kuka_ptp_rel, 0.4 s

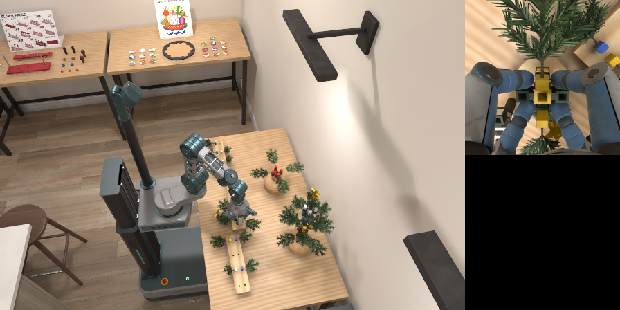R joints -16 57 -3 132 0 50 139, 427 -130 98, 2 -1 -100, -100 -1 -2, 35, tips 0 -27 157, 27 0 157, 0 26 157, -27 0 158. Torso joints 595. Base. Camera 303 -984 1665, 7 63 -77, 99 -12 -1

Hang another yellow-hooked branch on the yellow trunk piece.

PTP_REL {A1 0.00, A2 0.00, A3 -0.38, A4 -0.29, A5 -0.01, A6 0.66, A7 0.01}
GRIP(47.8)
SET_middle({middle_x 0.0, middle_y 0.3, middle_z -0.2})
SET_ring({ring_x 0.6, ring_y 0.0, ring_z -0.3})
